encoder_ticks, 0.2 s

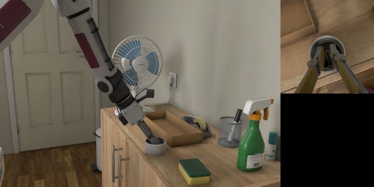R joints 73 37 116 -110 16 -47, 121 -591 34, -10 -56 -82, -98 18 0, 15. Camera -660 -223 409, 91 -36 -22, -36 -93 1
2884,2474,3370,797,2230,1518,15

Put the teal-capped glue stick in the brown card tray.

2878,2421,3394,864,2230,1453,15
